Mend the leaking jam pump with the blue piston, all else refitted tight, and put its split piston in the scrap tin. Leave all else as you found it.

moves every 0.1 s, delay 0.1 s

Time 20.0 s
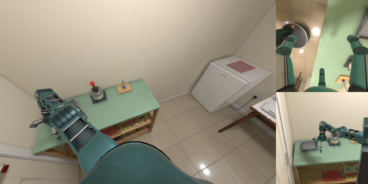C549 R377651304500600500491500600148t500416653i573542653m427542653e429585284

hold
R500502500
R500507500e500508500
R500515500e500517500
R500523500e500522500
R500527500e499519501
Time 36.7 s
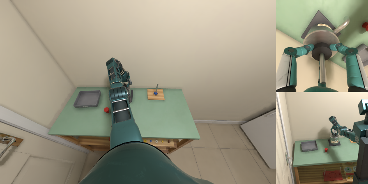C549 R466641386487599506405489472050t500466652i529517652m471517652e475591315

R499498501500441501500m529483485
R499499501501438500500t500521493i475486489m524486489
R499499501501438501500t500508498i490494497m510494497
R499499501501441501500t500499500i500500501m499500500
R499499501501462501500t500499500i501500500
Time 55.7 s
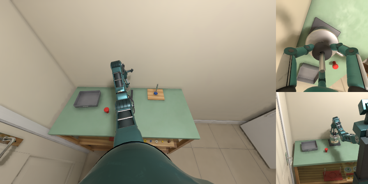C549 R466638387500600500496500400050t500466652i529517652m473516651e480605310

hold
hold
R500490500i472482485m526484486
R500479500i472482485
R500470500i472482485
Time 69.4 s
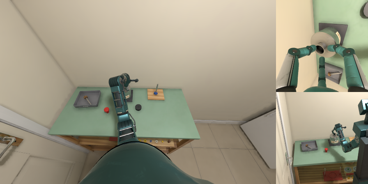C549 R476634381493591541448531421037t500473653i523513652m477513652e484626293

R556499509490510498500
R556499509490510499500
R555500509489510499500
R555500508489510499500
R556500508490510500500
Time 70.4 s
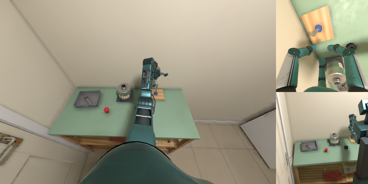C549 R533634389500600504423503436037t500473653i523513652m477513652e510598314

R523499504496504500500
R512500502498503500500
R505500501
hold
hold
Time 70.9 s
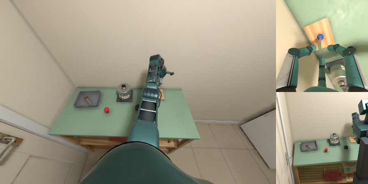C549 R540634390500600499420500440037t500473653i523513652m477513652e513590317

hold
R503505504
R505510506
R504516505
R502521502
R500521500
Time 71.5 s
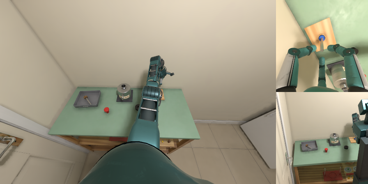C549 R542639392500600499420500439037t500473653i523513652m477513652e514588317

R500518499t500503500i498499500m501499500
R500511499t500509500i494496500m506496500
Rt500512500i490494500m509495500
Rt500512500i490494500m510494500
R500499500500501500500t500505500i494497500m509495500
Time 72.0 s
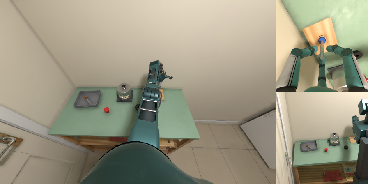C549 R542645392500600500420500440021t500483653i517510652m483510652e514590317

Rt500504500i496498500m504498500
Rt500502499i499499499
Rt500508496i492495495m507496495
Rt500514492i483490489m516491489
Rt500518490i479488486m521488485
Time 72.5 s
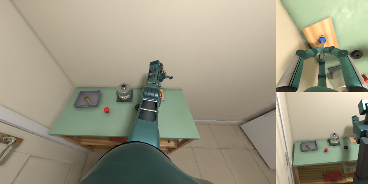C549 R542645392500600500420500440008t500489652i511506651m489506651e514589317

Rt500520489i476486483m524486483
R500498500t500524484i470483475m530483475
R500489500t500528480i465480469m534480469
R498478500t500529479i465480467m535480468
R492467500500498500500i465480467m535480467
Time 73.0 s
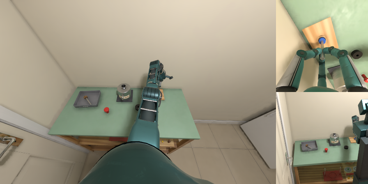C549 R542644391500600499420500440005t500491651i510506651m490506651e514589317

R482462499500496500500
R467466498500493500500
R453475497500491500500
R446480496499489500500
R446480496499489500500
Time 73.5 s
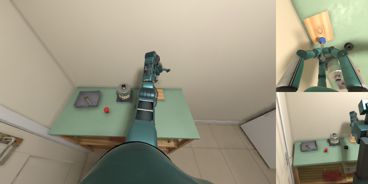C549 R526626391500600500427501432005t500491651i510506651m490506650e505592317

R446480497500489501500
R446480497500489501500
R446479497499489500500
R446478497500489500500
R446479496500489500500
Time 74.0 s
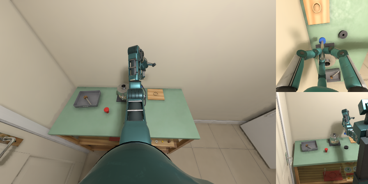C549 R498616389501600500442500419005t500491651i510506650m490506650e490591318

R446482496500489501500
R447486496500489501500
R450493496499489500500
R462498497499492500500
R475500499500495501500
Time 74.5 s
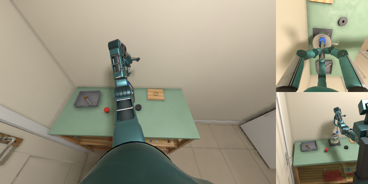C549 R471609387501600499459500409005t500491651i510506650m490506650e476586317

R488501500
R495501500500499500500
R499500500500499500500
hold
hold
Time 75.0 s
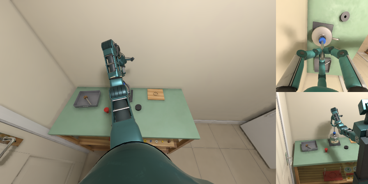C549 R466610387500600500462500407005t500491651i510506650m490506650e475586316

hold
R501505500
R501510500i464481467m535481468
R501512500i464481467m535481468
R500509500i464481467m535481467
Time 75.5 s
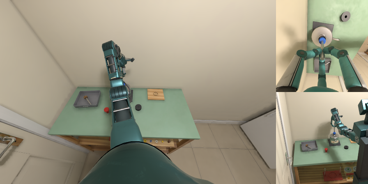C549 R466612387500600500462500407005t500491651i510506650m490506651e475588316

R500506500i464481467m535481467
Ri464481467m535481467
Ri464481467m535481467
Ri464481467m535481467
R500500500i464481467m535481468
R500506500i464481467m535481468
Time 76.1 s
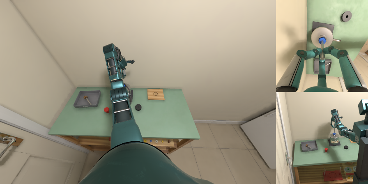C549 R466615387500600500462500407005t500491651i510506650m490506651e475589315

R500513500i464481467m536481467
R500520500i464481467m536481467
R500523500i464481467m536481467
R501524499i464481467m536482467
R501521499i464481467m536482467
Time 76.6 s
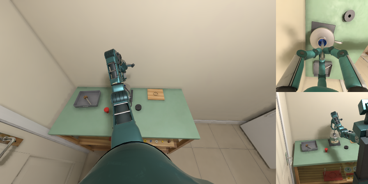C549 R466625387500600500462500407005t500491651i510506650m490506651e476595313

R500515500i464481467m536482468
R500510500t500522485i471485477m529485477
Rt500508496i489494494m511494494
R500501499500501500500t500499500i500500501m500500501
Rt500499500i501500500m499500500
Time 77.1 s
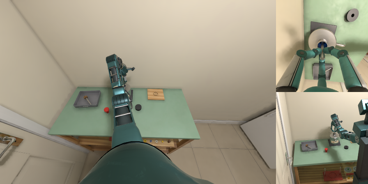C549 R467629387500600500462500408007t500490651i511506651m489506651e476598312

Rt500499499i501501499m499501499
Rt500499499i501501499m499501499
Rt500493500i505503500m495503500
Rt500485501i512507501m488507501
R500500500i510506501
Ri507504501m493504501
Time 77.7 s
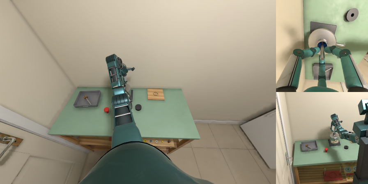C549 R467630387500600500462500408027t500478652i519511652m481511652e476598312

R500499500
R500490500
R502481499t500497500i503502500m498501500
R510480491t500491500i508504500m493504500
R520487479500501500500t500486500i512507500m488507500
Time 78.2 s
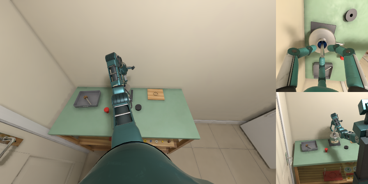C549 R467625387500600500462500408040t500471652i524514652m476514652e477597313

R529501468500502500500t500486500i513507500m487507500
R535514463
R536526462499502500500
R535531463
R532537466499502499500
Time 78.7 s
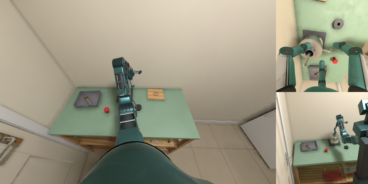C549 R483629370499600501459501409071t500456652i538522652m462522652e486617303

R528542468
R525545471499501500500
R523546474499501500500
R518544481
R512541488
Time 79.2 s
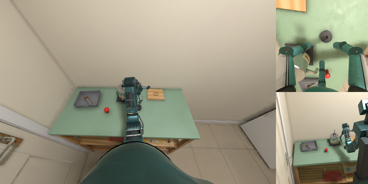C549 R495649356500600500457500410072t500456652i538522652m462522652e493632288

R506533494
R502523497500501500500
R500513500
R500507500
hold
